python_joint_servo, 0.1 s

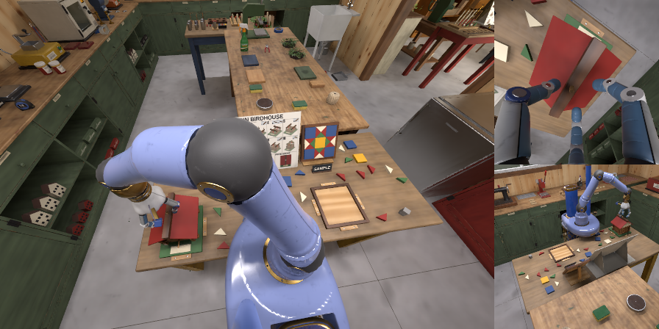R joints -65 22 0 104 1 54 -25, 245 404 204, -1 1 -100, 1 100 1, 56, tips 0 -36 147, 31 18 146, -31 18 147. Torso joints 597. Base. Head -8 55. Camera 11 141 770, 57 -8 -82, -14 -99 0
arm.servo_j([-1.130, 0.381, 0.006, 1.817, 0.014, 0.937, -0.438])
arm.gripper.move(0.056)
arm.move_thumb(0.000, -0.036, 0.147)
arm.move_index(0.031, 0.018, 0.146)
arm.move_middle(-0.031, 0.018, 0.147)
torso.move(0.597)
base.move(0.000, 0.000, 0.000)
head.move(-0.140, 0.961)

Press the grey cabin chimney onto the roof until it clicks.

arm.servo_j([-1.106, 0.293, -0.021, 1.856, 0.020, 0.993, -0.385])
arm.gripper.move(0.057)
arm.move_index(0.031, 0.019, 0.147)
arm.move_middle(-0.031, 0.019, 0.147)
head.move(-0.141, 0.960)
